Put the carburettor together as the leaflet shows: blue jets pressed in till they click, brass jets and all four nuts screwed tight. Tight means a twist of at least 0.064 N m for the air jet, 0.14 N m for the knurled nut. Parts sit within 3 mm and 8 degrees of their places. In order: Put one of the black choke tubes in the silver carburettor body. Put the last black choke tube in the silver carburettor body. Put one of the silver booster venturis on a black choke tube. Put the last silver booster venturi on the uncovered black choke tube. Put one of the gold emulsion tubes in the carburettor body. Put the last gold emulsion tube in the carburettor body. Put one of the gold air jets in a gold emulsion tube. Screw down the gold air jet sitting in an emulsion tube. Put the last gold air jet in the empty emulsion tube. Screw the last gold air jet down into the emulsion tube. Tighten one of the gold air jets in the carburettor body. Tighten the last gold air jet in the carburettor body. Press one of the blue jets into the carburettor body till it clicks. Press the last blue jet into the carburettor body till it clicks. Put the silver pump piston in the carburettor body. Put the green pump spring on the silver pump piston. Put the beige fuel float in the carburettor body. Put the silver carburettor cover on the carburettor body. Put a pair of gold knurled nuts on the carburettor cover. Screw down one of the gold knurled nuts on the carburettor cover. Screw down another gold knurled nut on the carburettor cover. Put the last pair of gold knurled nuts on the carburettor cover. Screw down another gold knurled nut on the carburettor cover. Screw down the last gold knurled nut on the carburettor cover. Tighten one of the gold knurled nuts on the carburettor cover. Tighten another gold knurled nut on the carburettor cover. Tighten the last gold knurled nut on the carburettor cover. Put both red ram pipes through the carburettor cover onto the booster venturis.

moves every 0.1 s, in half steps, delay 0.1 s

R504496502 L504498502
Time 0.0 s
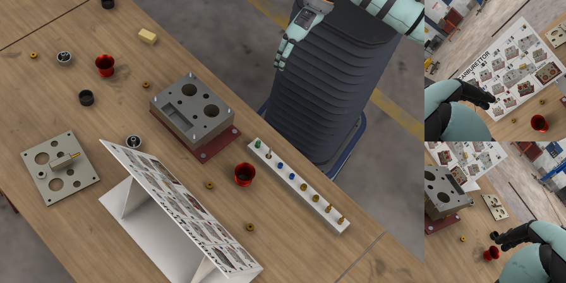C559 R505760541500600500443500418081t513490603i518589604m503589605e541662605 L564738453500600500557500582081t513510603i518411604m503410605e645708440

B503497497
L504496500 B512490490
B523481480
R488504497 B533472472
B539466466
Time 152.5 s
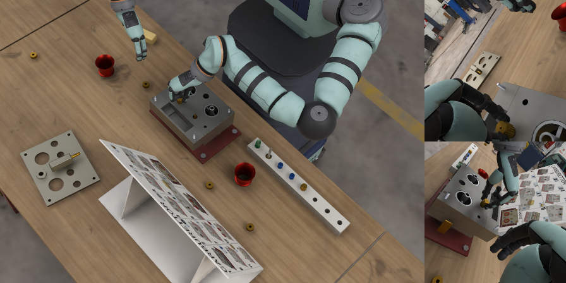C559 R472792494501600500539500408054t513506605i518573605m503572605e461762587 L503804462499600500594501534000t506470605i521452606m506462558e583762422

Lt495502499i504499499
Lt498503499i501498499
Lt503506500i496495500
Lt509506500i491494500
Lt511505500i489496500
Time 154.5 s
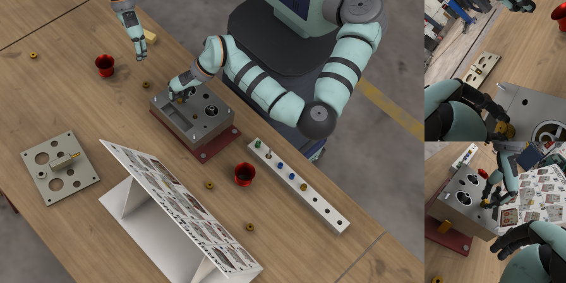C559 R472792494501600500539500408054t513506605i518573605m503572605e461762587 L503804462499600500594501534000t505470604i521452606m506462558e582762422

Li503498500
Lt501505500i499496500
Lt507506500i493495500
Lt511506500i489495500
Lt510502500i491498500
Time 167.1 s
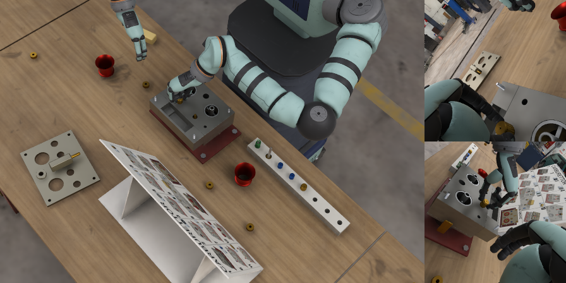C559 R472792494501600500539500408054t513506605i518573605m503572605e461762587 L503804462499600500594501534005t514473604i513450605m506462558e582762422

Lt498489497i502512496
Lt498488497i502512496
hold
Lt499487497i503513496
hold
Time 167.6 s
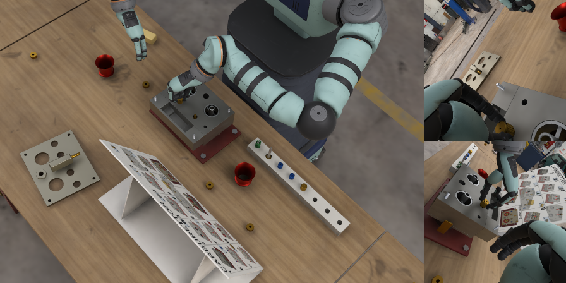C559 R472792494501600500539500408054t513506605i518573605m503572605e461762587 L503804463499600500594501534004t511472605i515450606m506462558e582762422

Lt499486497i502513496
Li501513496
Lt496497499i503503499
Lt496499499i504501499
Lt495501499i504499499
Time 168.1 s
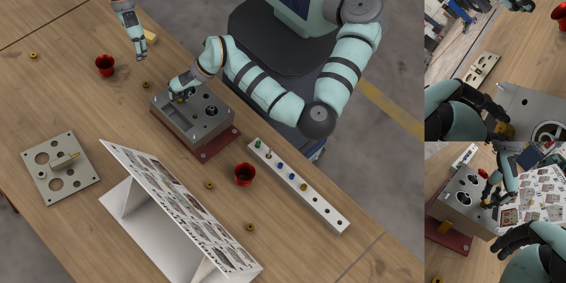C559 R472792494501600500539500408054t513506605i518573605m503572605e461762586 L503804462499600500594501534001t505470605i522452606m506462558e582762422

Lt497502500i502498500
Lt502505500i497495500
Lt508506500i492494500
Lt512505500i489495500
Lt510502500i492499500
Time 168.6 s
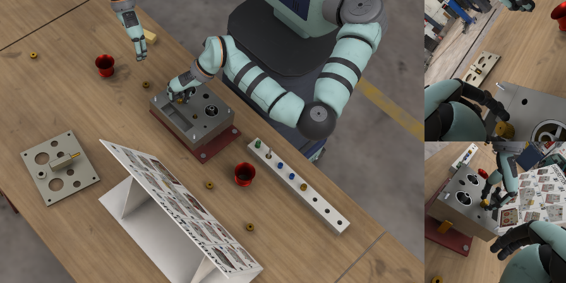C559 R472792494501600500539500408054t513506605i518573605m503572605e461762587 L503804462499600500594501534008t507475604i519447605m506462558e582762422

Lt506496499i496505499
Lt502489498i500512498
Lt501486497i502514497
Lt498488497
Lt498489497i502512496
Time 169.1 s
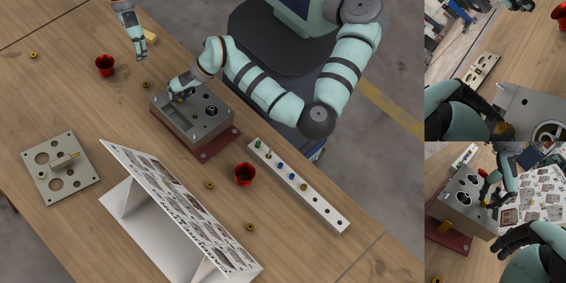C559 R472792494501600500539500408054t513506605i518573605m503572605e461762587 L503804462499600500594501534004t514473604i513450606m506462558e582762422

Lt498489497i502512496
Lt498488497i503512496
L504498500t498487497i503513496
Li503513496
Lt499486497
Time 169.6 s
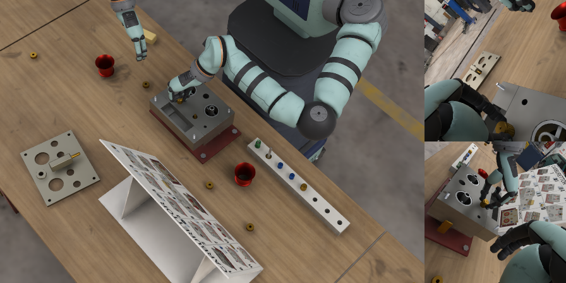C559 R472792494501600500539500408054t513506605i518573605m503572605e461762587 L503804462499600500594501534003t510472605i517450606m506462558e582762422

hold
Li499513495
Lt496498499i503502499
Lt494501499i505500499
hold
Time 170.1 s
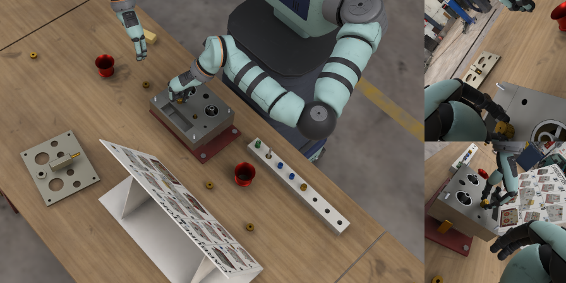C559 R472792494501600500539500408054t513506605i518573605m503572605e461762586 L503804462499600500594501534001t504470604i522451606m506462558e583762422

Lt500504500i500497500
Lt506506500i494495500
Lt511506500i490495500
Lt511504500i491496500
Lt507498500i495502500
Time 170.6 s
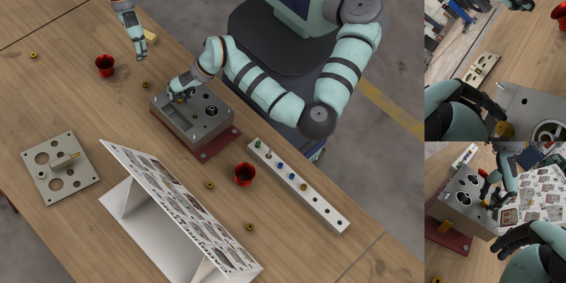C559 R472792494501600500539500408054t513506605i518573605m503572605e461762587 L503804462499600500594501534010t511476604i515446605m506462558e583762422

Lt503491499i499509499
Lt501487497i501514497
Lt498488497i502513496
hold
Lt498489497i502512496
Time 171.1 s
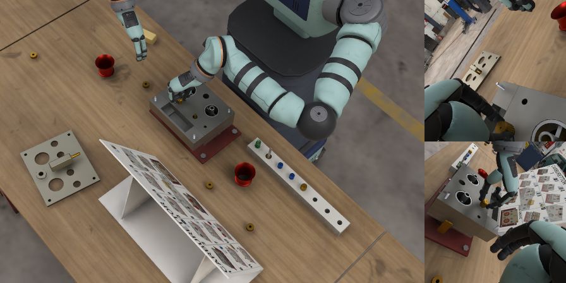C559 R472792494501600500539500408054t513506605i518573605m503572605e461762587 L503804462499600500594501534004t513472604i514450606m506462558e583762422

Lt498488497i502512496
Li503513496
Lt499487497
Lt499487497
Lt501487497i501513496
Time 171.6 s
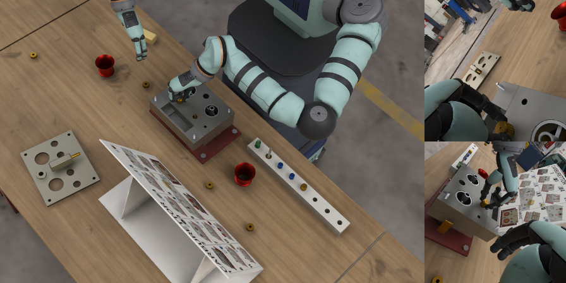C559 R472792494501600500539500408054t513506605i518573605m503572605e461762587 L503804462499600500594501534002t509471604i518450606m506462558e583762422

Lt501487497i500514496
Lt496498499i503503499
Lt495500500i504501499
Lt495502500i504499499
Lt498503500i501498499
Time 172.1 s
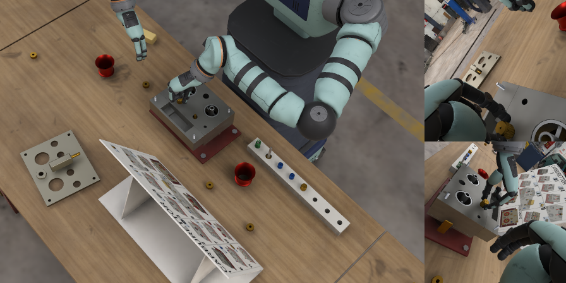C559 R472792494501600500539500408054t513506605i518573605m503572605e461762587 L503804462499600500594501534001t503471604i524452606m506462558e583762422

Lt503505500i496495500
Lt509506500i491494500
Lt512505500i490495500
Lt509501500i493500500
L502498500t505494499i497506499
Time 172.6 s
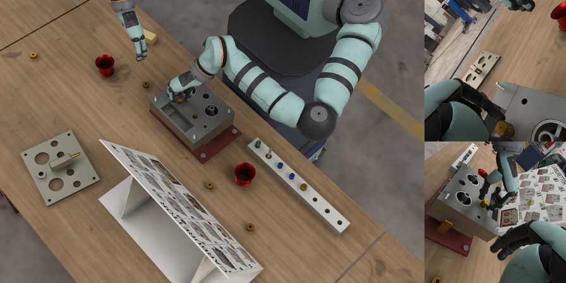C559 R472792494501600500539500408054t513506605i518573605m503572605e461762587 L503804462499600500594501534010t513477604i514446605m506462558e583762422

Lt502488498i501512498
Lt501486497i502514497
Lt498489497
hold
Lt498489496i502512495
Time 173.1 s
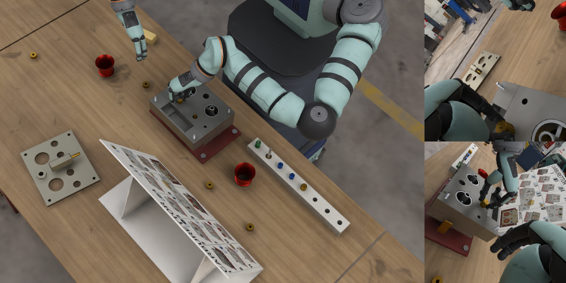C559 R472792494501600500539500408054t513506605i518573605m503572605e461762587 L503804462499600500594501534004t513472604i514450606m506462558e583762422

Lt498488496
Lt498487497i503513496
Li503513496
Lt499486497
Li501513496
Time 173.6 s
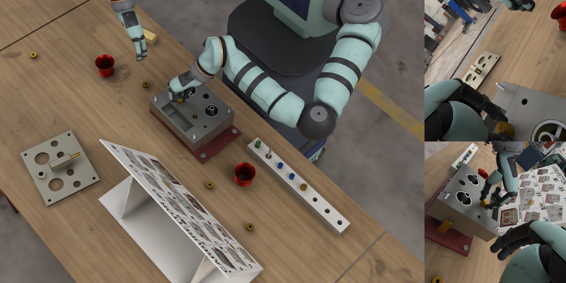C559 R472792494501600500539500408054t513506605i518573605m503572605e461762587 L503804462499600500594501534002t508471605i519451606m506462558e583762422

Lt502487497i499513496
Lt496499500i503502500
Lt495502500i504499499
Li503498499
Lt501505499i499496499
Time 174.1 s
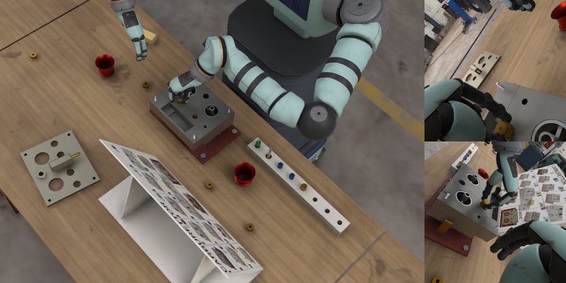C559 R472792494501600500539500408054t513506605i518573605m503572605e461762587 L503804462499600500594501534001t502471604i524452605m506462558e583762422

Lt507506500i493494500
Lt511506500i489495500
Lt510502500i491498500
Lt506497499i495504499
Lt503490498i500510498
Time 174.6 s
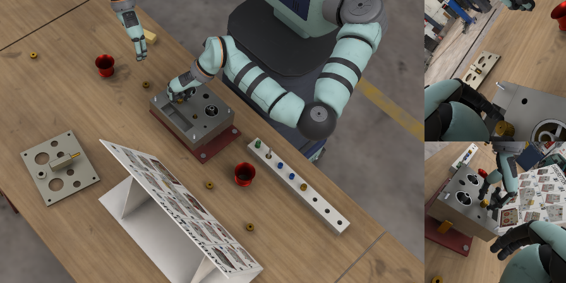C559 R472792494501600500539500408054t513506605i518573605m503572605e461762587 L503804462499600500594501534009t513476604i513447605m506462558e583762422

Lt501486497i502514497
Lt498488497
Li502512497
Lt498489497i502512496
Lt498488497
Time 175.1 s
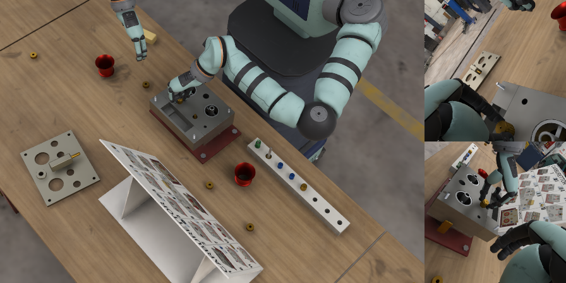C559 R472792494501600500539500408054t513506605i518573605m503572605e461762587 L503804462499600500594501534004t512473604i514450606m506462558e583762422

Li503513496
Lt498487497
Lt499486497i503513496
hold
Li500513495
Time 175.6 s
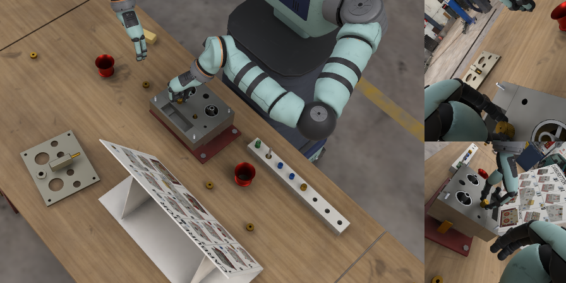C559 R472792494501600500539500408054t513506605i518573605m503572605e461762587 L503804462499600500594501534001t507471605i519451606m506462558e583762422

Lt497498499i503503499
Lt495501499i504500499
Lt495502500i504499500
Lt499504500i501497500
Lt504506500i495495500
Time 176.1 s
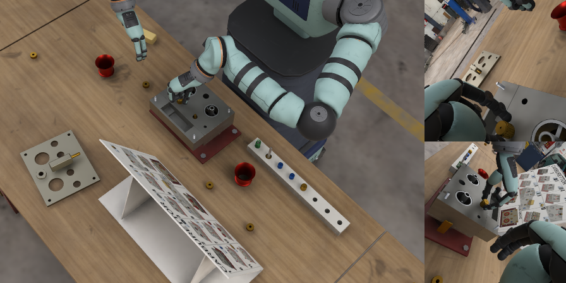C559 R472792494501600500539500408054t513506605i518573605m503572605e461762586 L503804462499600500594501534003t502472604i524451606m506462558e583762422

Lt510506500i490495500
Lt512504500i490496500
Lt508499500i493501500
Lt504492499i498507499
Lt501487497i501513497
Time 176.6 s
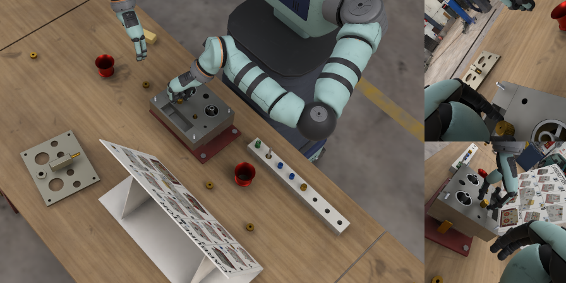C559 R472792494501600500539500408054t513506605i518573605m503572605e461762587 L503804462499600500594501534007t514475604i513448606m506462558e583762422

Lt498488497i502514496
Lt498489497
Lt498489497i502512496
Li503512496
Lt498488497
Lt498487497i503513496
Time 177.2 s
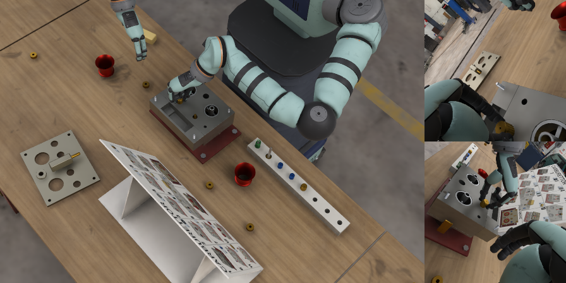C559 R472792494501600500539500408054t513506605i518573605m503572605e461762587 L503804462499600500594501534004t511472604i515450606m506462558e583762422

Li503513496
Lt499486497
Lt501486497i501514496
Lt497497500i502503500
Lt496500499i503501499
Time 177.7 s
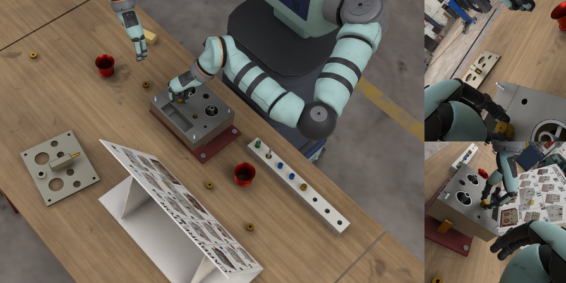C559 R472792494501600500539500408054t513506605i518573605m503572605e461762587 L503804462499600500594501534000t506470605i521452606m506462558e583762422

Lt495502500i504499499
Lt498503500i502498499
Lt502505500i497495500
Lt509506500i492494500
Lt512505500i489496500
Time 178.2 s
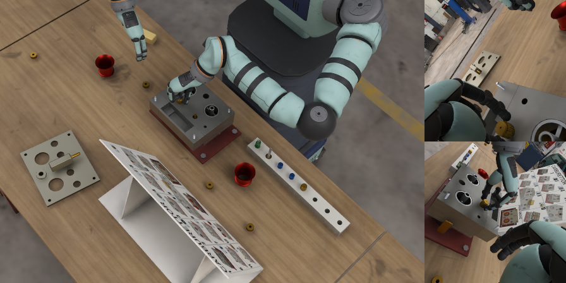C559 R472792494501600500539500408054t513506605i518573605m503572605e461762587 L503804462499600500594501534006t505474604i521448606m506462558e583762422

Lt510502500i492499500
Lt505496499i496505499
Lt502489498i500511498
Lt501486497i502514497
Lt498488497
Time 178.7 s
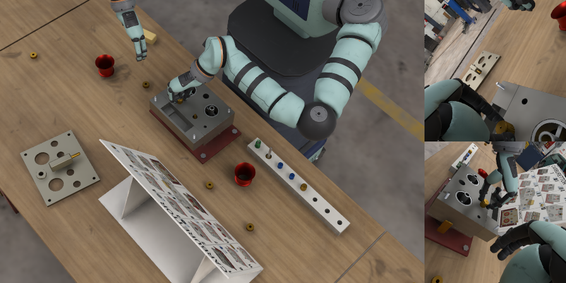C559 R472792494501600500539500408054t513506605i518573605m503572605e461762587 L503804462499600500594501534004t514473604i513449606m506462558e583762422

Li502512496
Lt498489497
Lt498488496i503513495
Lt498487497
Li503513496
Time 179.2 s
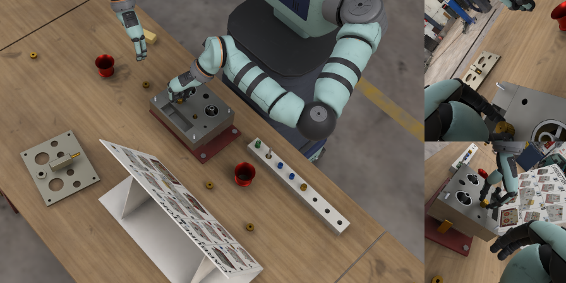C559 R472792494501600500539500408054t513506605i518573605m503572605e461762587 L503804462499600500594501534003t511472604i516450606m506462558e583762422

Lt499486497
hold
Lt501486497i499513496
Lt496498499i503503499
Lt494501499i505500499
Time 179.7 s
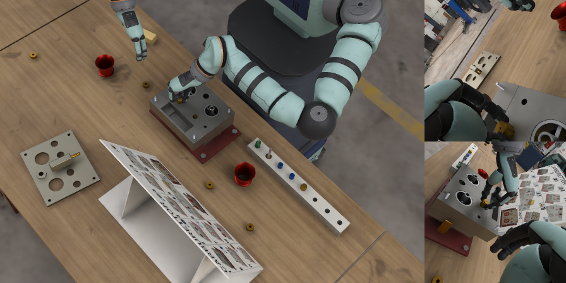C559 R472792494501600500539500408054t513506605i518573605m503572605e461762587 L503804462499600500594501534001t506470605i520451606m506462558e583762422

Li505499499
Lt500504500i500497500
Lt506506500i494495500
L502498502t511506500i490495500
Lt511504500i491497500
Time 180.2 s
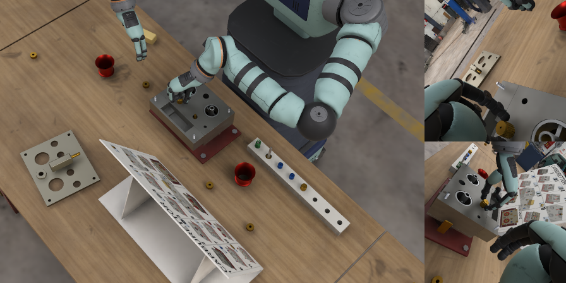C559 R472792494501600500539500408054t513506605i518573605m503572605e461762587 L503804462499600500594501534008t507475604i518447606m506462558e583762422

Lt507498499i494502499
Lt503491498i498509498
Lt501487497i501514497
Lt498488498i502513497
hold
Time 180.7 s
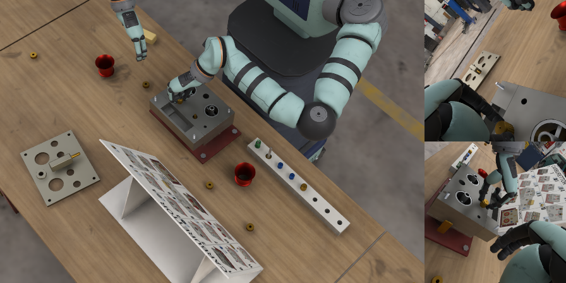C559 R472792494501600500539500408054t513506605i518573605m503572605e461762587 L503804462499600500594501534004t513473604i513450606m506462558e582763422

Lt498489497
Lt498488497i503512496
Lt498487497
Li504513496
Lt499486497
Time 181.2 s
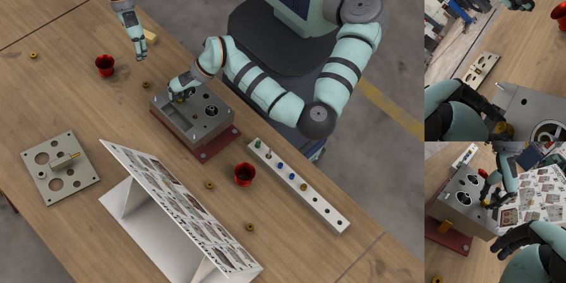C559 R472792494501600500539500408054t513506605i518573605m503572605e461762587 L503804462499600500594501534003t510472605i516450606m506462558e582762422

hold
Li500513496
Lt497498499i502503499
Lt496500499i504500499
Lt495502500i504499500
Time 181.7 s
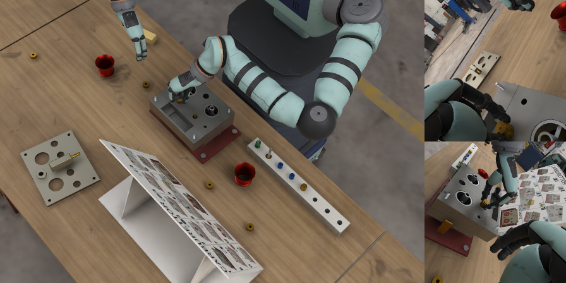C559 R472792494501600500539500408054t513506605i518573605m503572605e461762586 L503804462499600500594501534000t504470604i522452606m506462558e582762422

Lt498503500i501497500
Lt504505500i497495500
Lt509506500i491494500
Lt512505500i490496500
Lt509501500i493500500
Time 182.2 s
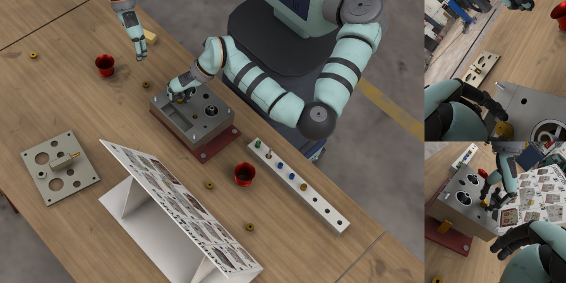C559 R472792494501600500539500408054t513506605i518573605m503572605e461762587 L503804462499600500594501534010t510476604i517446606m506462558e582763422

Lt505494499i497507499
Lt501488497i500512497
Lt500486497i501514497
Lt498489497i502512496
Lt498489497
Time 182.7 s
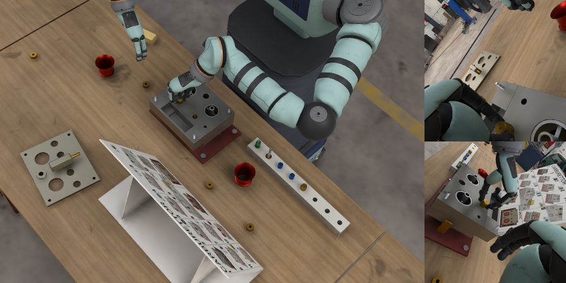C559 R472792494501600500539500408054t513506605i518573605m503572605e461762587 L503804462499600500594501534004t513473604i513450606m506462558e582763422

Lt498488497i503512496
Li503512496
Lt498487497i503512496
Lt499486497i502513496
Li502513496
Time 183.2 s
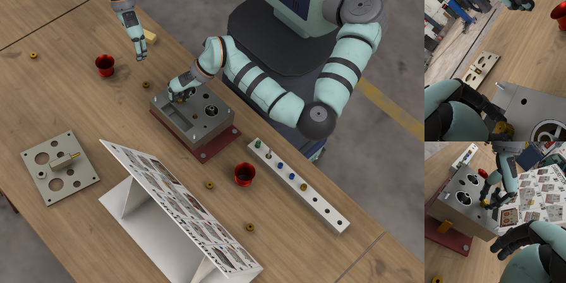C559 R472792494501600500539500408054t513506605i518573605m503572605e461762587 L503804462499600500594501534003t509472605i517450606m506462558e582763422

Lt501486497i501513496
hold
Lt496499499i502501499
Lt495501499i504499499
Lt496502500i503498500
